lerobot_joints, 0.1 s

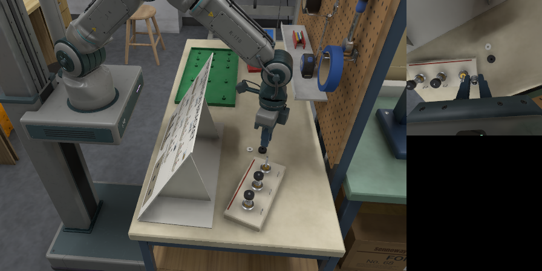R joints 25 42 14 89 -12 50 14, 610 -158 928, 0 0 -100, 36 93 0, 17. Torso joints 540. Base. Camera 504 -848 1546, -8 74 -66, 100 9 -1
{"j1.pos": 25.2, "j2.pos": 42.4, "j3.pos": 13.7, "j4.pos": 88.7, "j5.pos": -12.0, "j6.pos": 50.3, "j7.pos": 14.0, "grip.pos": 16, "t1.pos": 540.4, "forward.pos": 0.0, "left.pos": 0.0, "turn_left.pos": 0.0}

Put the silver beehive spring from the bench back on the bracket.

{"j1.pos": 27.6, "j2.pos": 43.4, "j3.pos": 13.5, "j4.pos": 84.7, "j5.pos": -11.8, "j6.pos": 53.3, "j7.pos": 10.7, "grip.pos": 8, "t1.pos": 540.4, "forward.pos": 0.0, "left.pos": 0.0, "turn_left.pos": 0.0}
